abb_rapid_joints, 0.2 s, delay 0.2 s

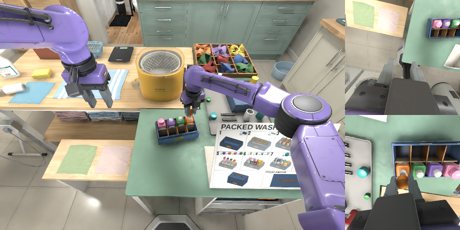R joints 90 18 76 67 -57 -93 -126, 596 -86 127, 0 0 -100, -37 93 0, 26. L joints 170 14 13 110 3 -75 39, 450 219 352, 1 0 -100, 0 -100 0, 41. Torso joints 795. Base. Head 0 52. Camera 125 0 704, 62 0 -79, 0 -100 0
T_ROB_R: MoveAbsJ [90.4,18.0,75.9,66.5,-56.5,-92.5,-126.1], vmax, fine, tool0;
T_ROB_R: g_MoveTo 26.3;
T_ROB_L: MoveAbsJ [169.7,13.6,12.7,110.1,3.3,-74.5,39.2], vmax, fine, tool0;
T_ROB_L: g_MoveTo 40.6;
Set_torso [795.4];
Set_base [0.0,0.0,0.0];
Set_head [0.0,52.0];

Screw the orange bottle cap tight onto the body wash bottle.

T_ROB_R: MoveAbsJ [89.8,17.8,75.7,66.2,-57.1,-91.8,-126.5], vmax, fine, tool0;
T_ROB_R: g_MoveTo 0.3;
Set_head [0.1,52.0];
